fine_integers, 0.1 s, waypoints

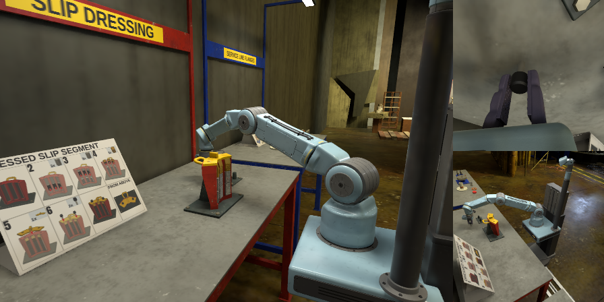R 692 -292 45, 0 0 -100, -86 51 0, 21. Base. Camera 66 818 440, 41 -88 -22, -91 -42 0
69241,-29248,4458,-15616,27255,58,2059,0,0,0

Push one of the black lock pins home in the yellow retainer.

69150,-29206,7059,-15616,27254,45,0,7,-30,0
